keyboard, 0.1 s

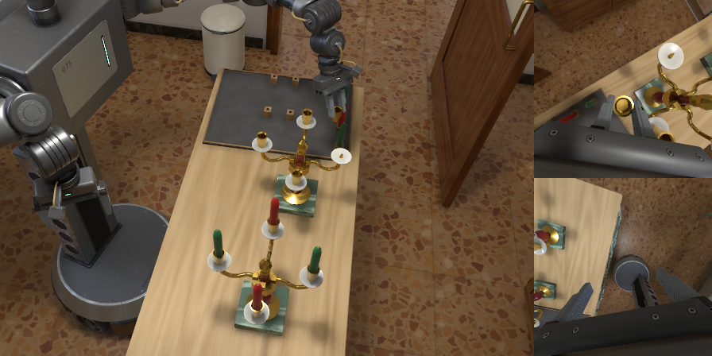R -363 960 629, 0 100 0, -94 0 -34, 110. L 246 1112 1112, 23 91 -34, -80 -2 -60, 30. Base. Camera 2200, 3 79 61, 100 -4 0

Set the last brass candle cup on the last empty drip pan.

L> r9 s21 q1 x11
